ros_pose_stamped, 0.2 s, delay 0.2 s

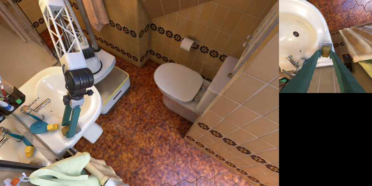R 533 -547 46, -21 -45 -87, 91 -41 -1, 52. Camera 1056 -505 952, -31 37 -88, 81 58 -3
pose: {position: {x: 0.5332, y: -0.5468, z: 0.0465}, orientation: {x: 0.810, y: 0.525, z: -0.219, w: 0.139}}
gripper: {position: 0.0524}

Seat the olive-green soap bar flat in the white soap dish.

pose: {position: {x: 0.5327, y: -0.5485, z: 0.0352}, orientation: {x: 0.811, y: 0.525, z: -0.217, w: 0.142}}
gripper: {position: 0.0404}
